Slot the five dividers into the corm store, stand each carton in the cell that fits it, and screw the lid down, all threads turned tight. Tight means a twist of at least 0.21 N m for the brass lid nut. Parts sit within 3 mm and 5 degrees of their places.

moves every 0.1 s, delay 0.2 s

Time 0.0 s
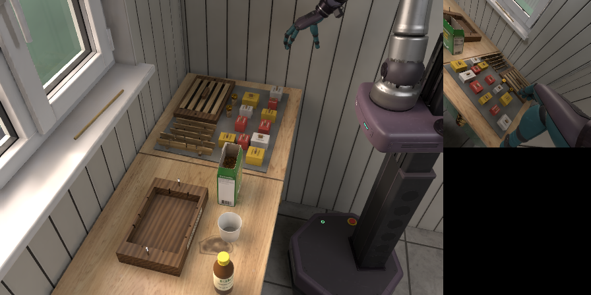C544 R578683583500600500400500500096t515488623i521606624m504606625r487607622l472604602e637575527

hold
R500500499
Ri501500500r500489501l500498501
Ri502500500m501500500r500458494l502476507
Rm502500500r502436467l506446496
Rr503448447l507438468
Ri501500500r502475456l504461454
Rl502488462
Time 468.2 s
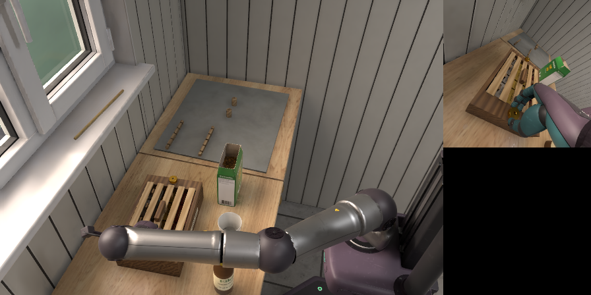C544 R444737396500600500525500597022t516528625i524565626m506566625r490543556l478542551e527687363

R503497501500430501500t499485499i500514499m500513500r500498506l500499503e549450472
R502497501501428501500t499489500r500500505l500499503
R502497500501429502500i500504500r500500503l501498506
R501497500501432502500r500500502l500499503
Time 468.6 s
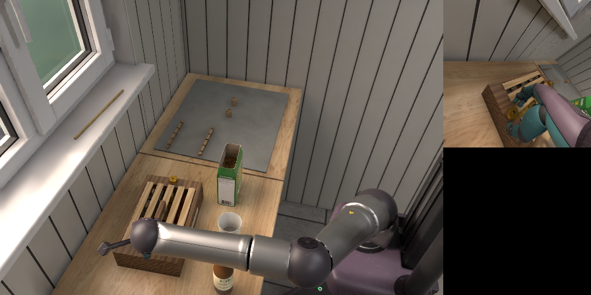C544 R444736395501600498458502591047t515516624i524578625m506578625r490541560l478541553e541676350

R500496501500437502500r500500502l500500503
R499496501500441502500r500500503l500500502
R499495501500444502500l501499503
R500496501500446502500r500500502l501499502e490473591
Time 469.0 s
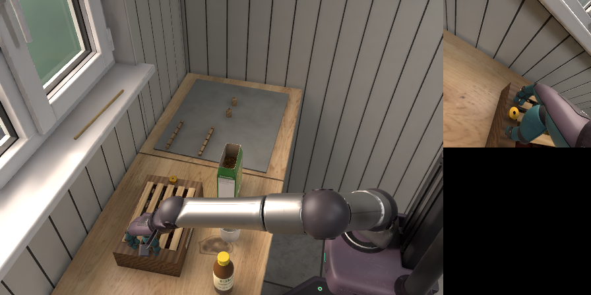C544 R444736396502600499407502536052t515513625i524580625m506581625r490541563l478540557e549652362

R500496502499442502500e486489586
R501497502499437502500r500499501e480504579
R501498503498432502500r500499501
R502499503498428501500t500502500i500498500m500498500
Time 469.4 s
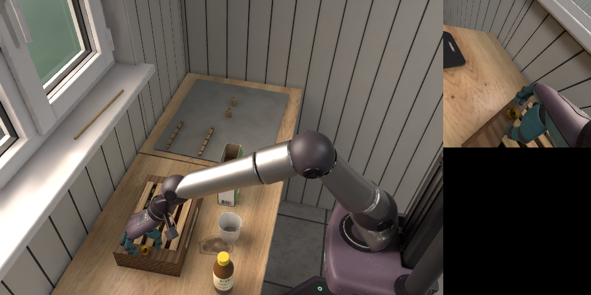C544 R444736396502600501404502472052t515513625i524580625m506581625r490541565l479539560e546641392

R502500503498427501500t500504499m500499500
R502501503498427501500t500501500i500499500
R501502502498433500500t500505500i500495500m500496500
R501503501499442500500t500504500
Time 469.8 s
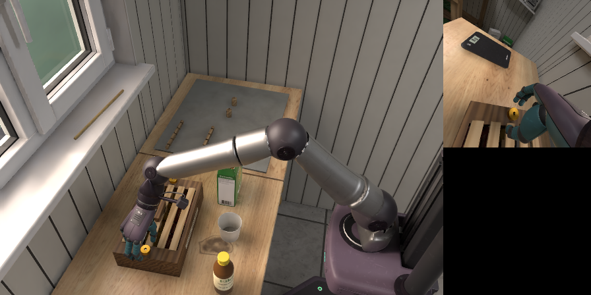C544 R444736396501600501455501411048t515515624i524579625m506579625r490540566l479539560e536649413

R501503500499460500500m500496500
R502502500499478500500t500504500i500496500m500496500
R502500501t500504500i500496500m500496500
Ri500496500m500496500
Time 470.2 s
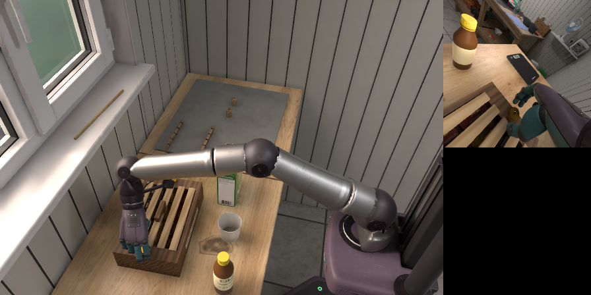C544 R444738396500600500515500401040t515519624i524574625m506575625r490540566l479539560e523669417

Rt500504500i500496500m500496500
Rt500504500i500496500m500496500
Rt500504500i500496500m500496500
Rt500504500i500496500m500496500
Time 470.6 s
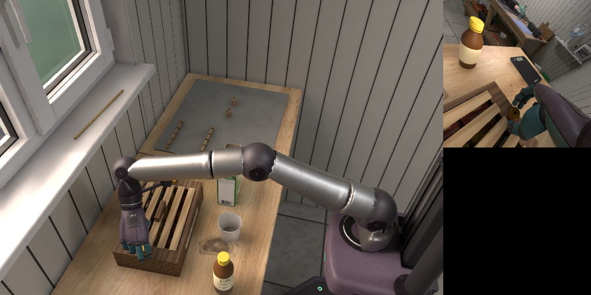C544 R444738396500600500519500402031t515524624i524569625m506570625r490540566l479539560e522672417

Rt500504500i500496500m500496500
Rt500504500i500496500m500496500
Rt500499500i500501500m500496500
Rt500501500i500499500m501500500
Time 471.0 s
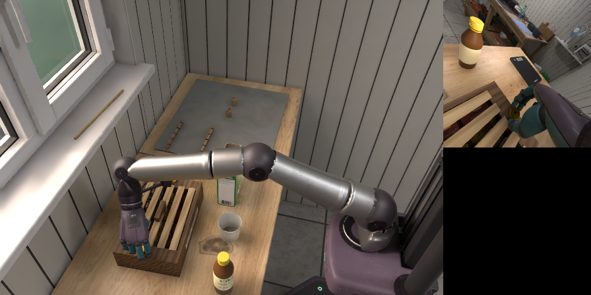C544 R444738396500600499519499402022t515527625i524565626m506565625r490540566l479539560e522673417

Rt500506498i499497499m500499499
Rt501512497i499494498m500497498r500500497l500500498
Rt501509498i499496499l501500497
Rt501509498i499495499r500500497
Rr500500497l501501497
Rr500500497
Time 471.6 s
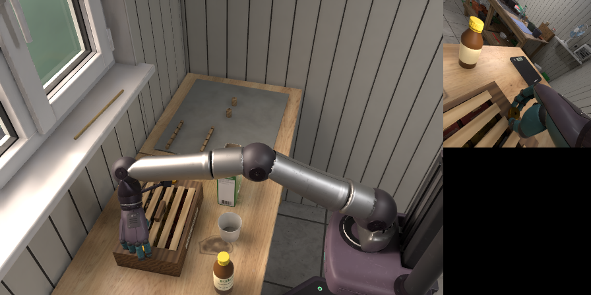C544 R444738396500600499519499402021t515529624i524565625m506564625r490540563l479539557e522673417

R502499500500502500500r500500497l500500498
R502499500500511500500r500500497l500500498
R502499500500520500500e512474499
R501499501500528500500r500501497l500501498
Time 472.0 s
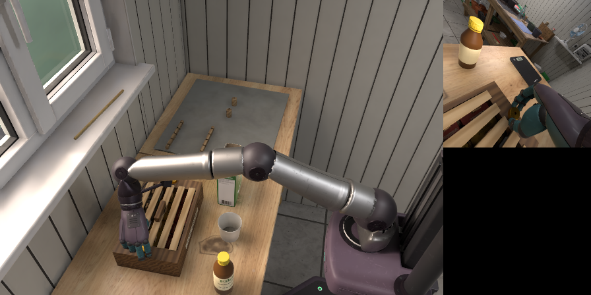C544 R444738396500600500517500402021t515529624i524564625m506564625r490540560l479539555e522672417

R501499501500533500500t502510497m500496499l500501498
R501499501500537500500t502511497i499494498
R501499501500540500500t502509498i500496499m500497500r499501499l500501499
R501498500501544501500m500497499l500501499
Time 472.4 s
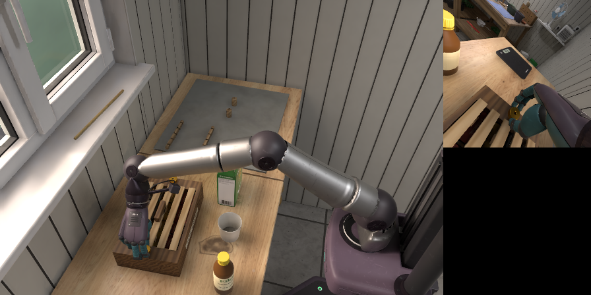C544 R444738396501600500486500401020t514529624i524564625m506564625r491541557l479540552e527662417

R501498500501548501500i499495499r499502499
R501498500501552501500
R501497500500554500500t503511498e527472463
R501497500500553500500t503513497i499494498m499496499
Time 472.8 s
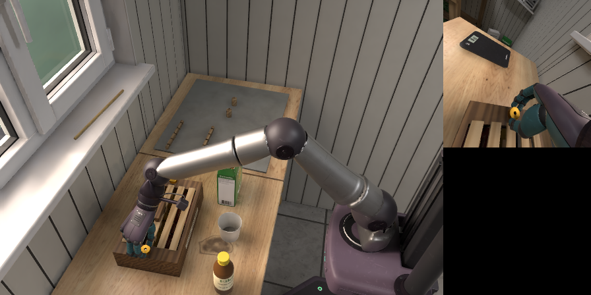C544 R444738396501600500439500421020t514528624i524564625m506564625r490542556l478541551e536650414

R501498499500549500500
R501498499501542501500
R501498499501536501500m500496498
R501498499501532501500
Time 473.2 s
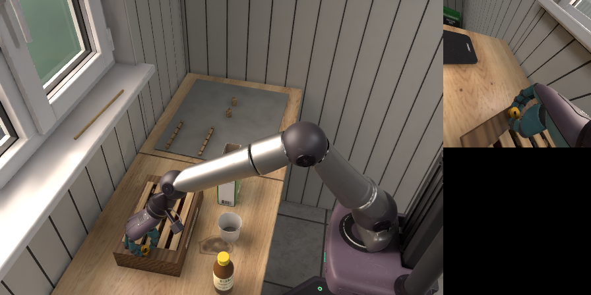C544 R444738396501600499405501470020t514529624i524564625m506563625r490543556l478542551e544642401

R501498499501529500500
R501498499501528500500
R501498499501527500500e505522443
R501498499501529500500
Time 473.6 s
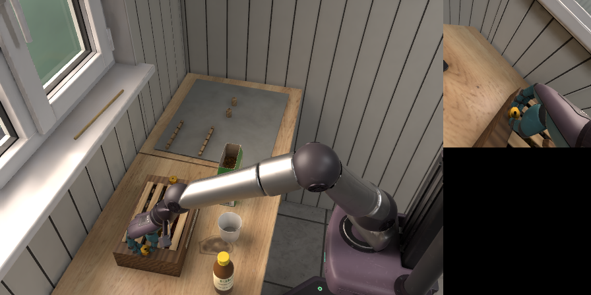C544 R444738396500600499400500507020t514529624i524564625m506564625r490543556l478542551e547642384

R501498498501531500500
R501498498501535500500
R501498498501539500500
R501499499501546500500
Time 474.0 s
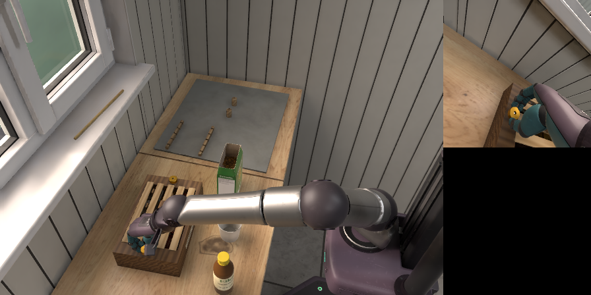C544 R444738396500600499407500536020t514529624i524564625m506564625r490543556l478542551e548650366

R501499499501551500500
R501499499501553499500
R502499500501551499500
R502500500501547499500
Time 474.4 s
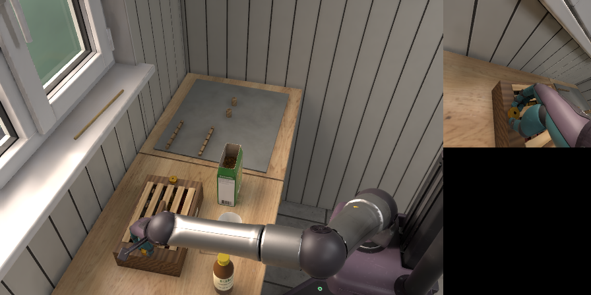C544 R444738396500600499435500576020t514529624i524564625m506564625r490543556l478542551e547667350

R502500500501543499500e468535518
R501499501500540499500
R501499500500537499500
R501499500500533499500
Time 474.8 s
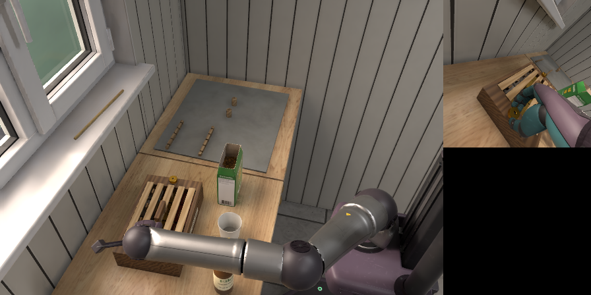C544 R444738395499600500491500600020t514530624i524565625m506564625r490543556l478542551e538681351

R501499500500528499500t505512497i499492498
R502499500500518499500
hold
hold
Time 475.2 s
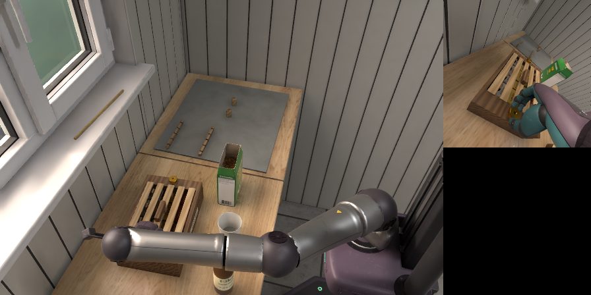C544 R444738395499600500528500596020t514530624i524564625m506564625r490543556l478542551e528688361

hold
R501498501t503511497i499493498
R501497501499498500500t501505499i499497499m500498499
R502496501499486500500t500499500i500501500m500501500
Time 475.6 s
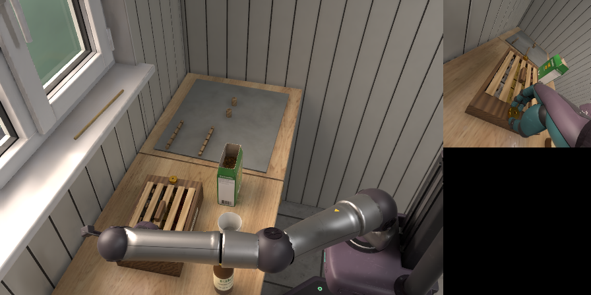C544 R444738395500600500533500595020t515530624i524565626m506564625r490543556l478542551e526689364

R503495501500470500500t500497500i500503500m500503500
R503495501500452500500t500496500i500504500m500505500e542476453
R504497501500439500500t500487500i500513500m500513500r500498502l500499502
R503497501501431500500t500486500i500513500m500515501r500498506l501498505
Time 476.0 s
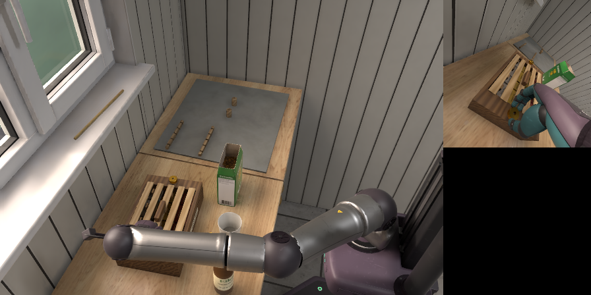C544 R444737395500600499514501599024t515527624i524567626m506566625r490543556l478542551e530686360

R502498500501428501500t500489500m500510501r500500505l500499504
R501498500501429501500r500500503l500499502
R501498500501432501500r500500502l500500502
R501496500500437501500r500500502
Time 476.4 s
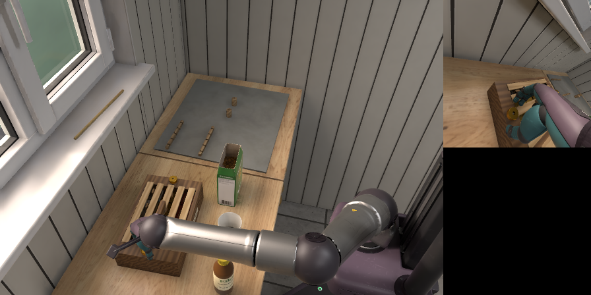C544 R444736395501600499440502580051t515514625i524580626m506580626r490541561l478540555e544672349

R501496500500441502500r500500502e499440584
R500495500500444502500r500500502l501500502
R501496501500444502500r500500502
R501496501499441502500r500500502
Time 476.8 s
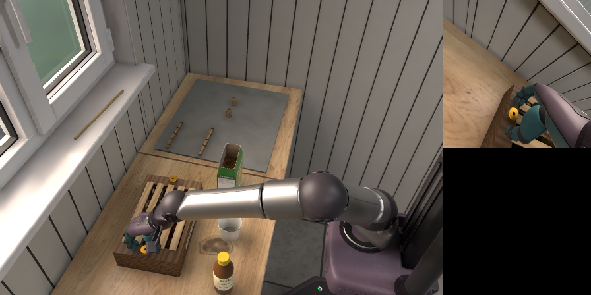C544 R444736396502600500402502521052t515513625i524580626m506580626r490541563l478540557e548648369

R501497502499436501500l500500501e480503583
R501498502498431501500r500499501
R502500502498428501500t500502500i500497500m501497500r500499501l500499501
R502501503497427501500t500504500i499498500e459546543
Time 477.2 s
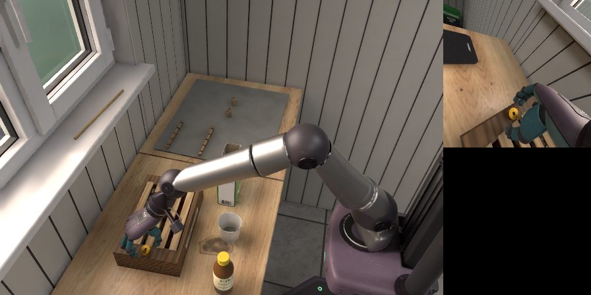C544 R444736396502600501411502454052t515513625i524580626m506580626r490541565l479540559e544641398

R503502503498427501500t500501500m500498500
R502503502498433500500t500505500i500494500m500494500
R502504500499442499500
R502503501499460499500t500505500m500494500
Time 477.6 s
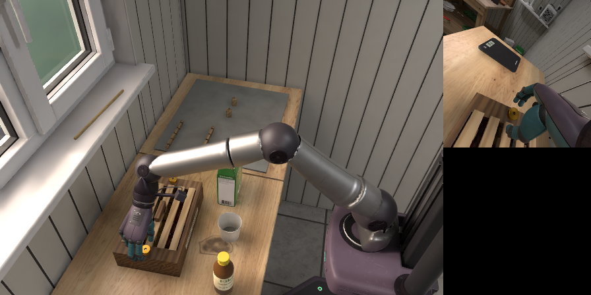C544 R444737396500600501474501403048t515515625i523578626m506578626r490540566l478539559e533654414

R502501501499478499500t500504500i500494500m500494500
Rt500504500i500494500m500494500
Rt500505500i500494500m500494500
Rt500505500i500494500m500494500
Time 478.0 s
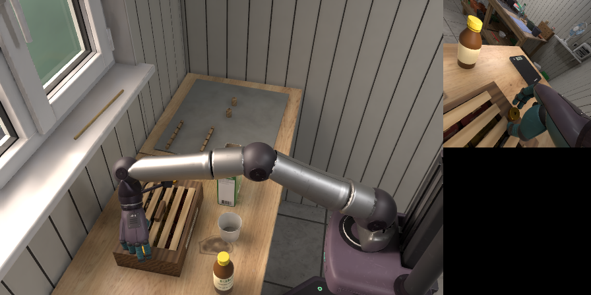C544 R444738396500600500518500402035t515520625i524571626m506570626r490540566l478539559e522671416

Rt500505500i500494500m500494500
Rt500505500i500494500m500497500
Rt500506500i500494500m500499499
Rt500503499i500498499m500497498
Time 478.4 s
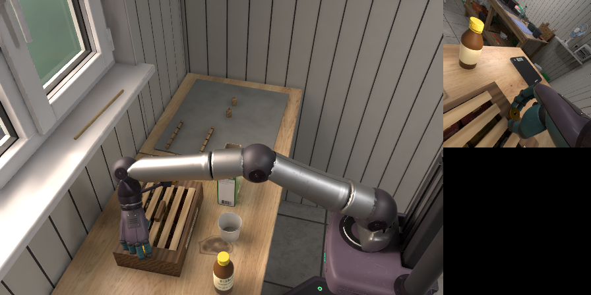C544 R444738396500600500519500402023t515526625i524563626m506564626r490540566l478539559e522672416

Rt500507498i499496498m500494498r500500499l501501499
Rt501510497i498495498m500492498r500500497l501500497
hold
Rr500500497l501500497
Rr500500497l501501497
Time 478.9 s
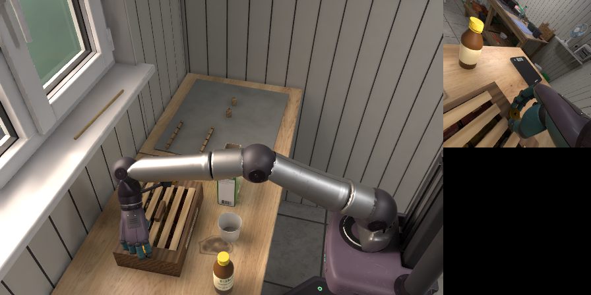C544 R444738396501600500519500402020t515527624i524562625m507563626r490540565l479539558e522672416

hold
Rm499493497r500500497l500500498
Ri499494498r500501497l500500498
Rt500510497l500500498
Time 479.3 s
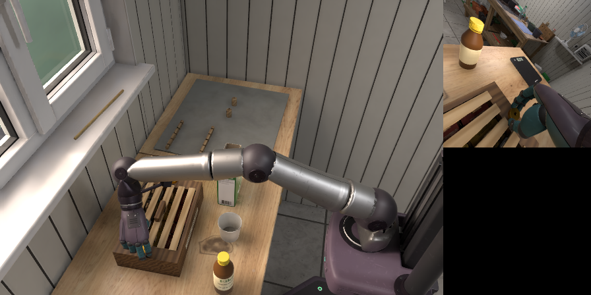C544 R444738396501600500519499402020t515528624i523562626m507563626r490540561l479540554e522672416

R501499501500502500500t500512497i499493498m500492497r500501498l500501498
R501499501500510500500r500501498
R501499501500519500500t501513497l500501499
R501499502501528501500m499492497r500501499l500501499
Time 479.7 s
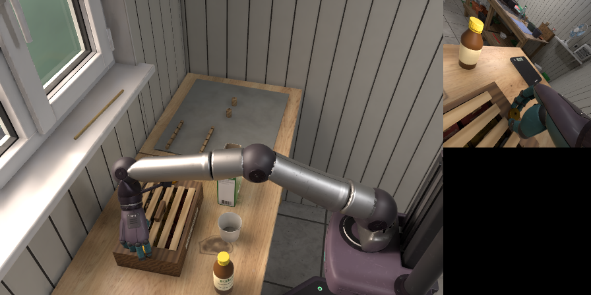C544 R444738396501600500518499402019t515528624i524562626m507563626r490541558l479540552e522672416

R501499502501534501500
R501499502500538501500
R501499502500540500500r499501499l500501500e525464491
R501499503500542500500
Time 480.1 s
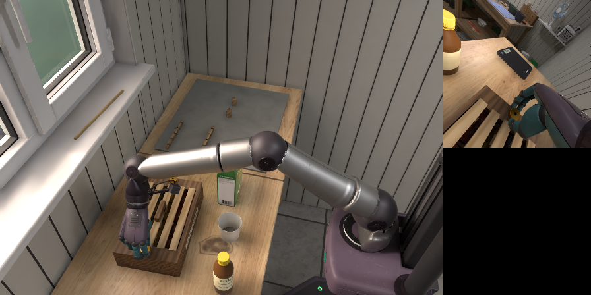C544 R444738395500600500487500401019t515528624i524561626m506563626r490542557l478541551e527662416

R501499502500543500500
R501499502500543501500
R501499502500543501500
R501499502501543500500
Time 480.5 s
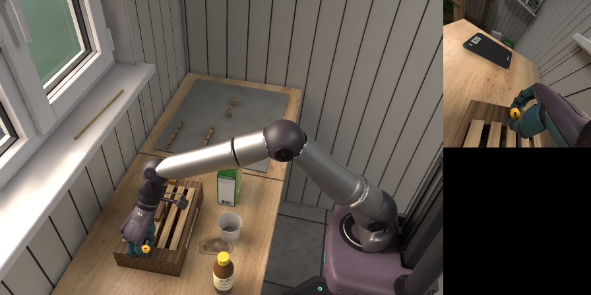C544 R444738395501600500442500418019t515528624i524562626m506563626r490543556l478542551e535650413

R500498502501543500500
R501499501501542500500e515489453
R501499501501541500500t499512497
R502498501500537500500t499509497i499495498m500494497
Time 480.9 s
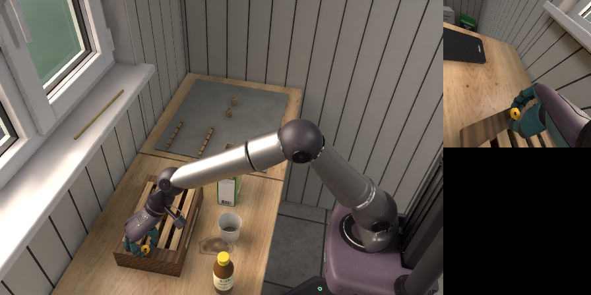C544 R444738395501600500410500456019t516528624i524562626m506563626r490543556l478542551e542643404

R502498501500533500500
R502498501500530500500
R502498501501529500500t500510497i499494498m500492497
R501498500501529500500t500512497i499493498
